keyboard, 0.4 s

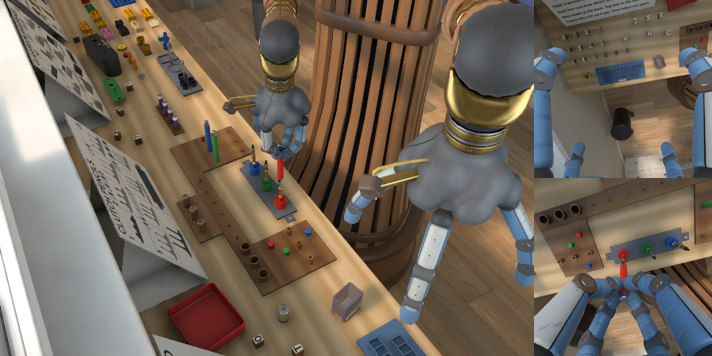R 14 817 882, 0 100 0, 51 0 86, 9, tips 0 -13 178, 14 0 179, 0 16 179, -14 0 179. L 204 540 405, 0 100 0, -89 0 45, 195, tips 0 110 179, 110 0 179, 0 -110 179, -110 0 179. Camera 1020, -1 72 70, 100 2 0

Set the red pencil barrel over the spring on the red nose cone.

R> f10 x9
